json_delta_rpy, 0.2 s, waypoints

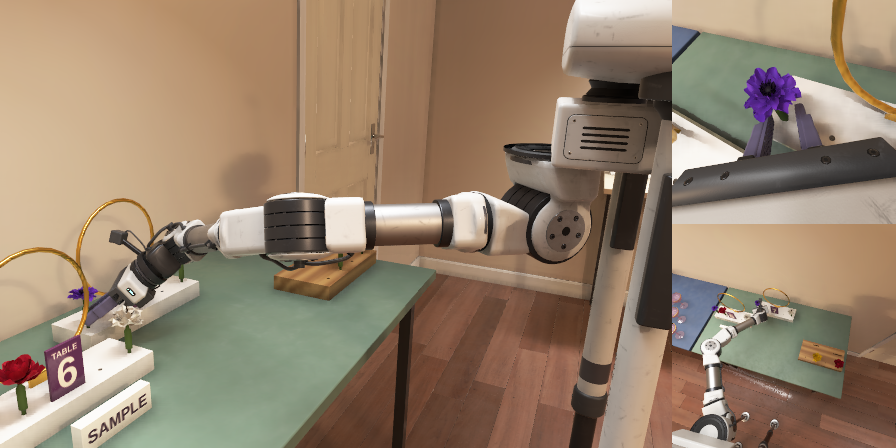R 1010 104 883, 69 39 -61, 50 -87 1, 28. Base. Camera 254 848 1342, 33 -90 -27, -94 -35 2

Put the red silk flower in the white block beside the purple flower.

{"arm": {"position": {"x": -23.7, "y": -13.9, "z": 22.0}, "rotation": {"roll": -0.2, "pitch": 0.1, "yaw": -0.1}}, "base": {"forward": 0.0, "left": 0.3, "turn_left": 0.0}}
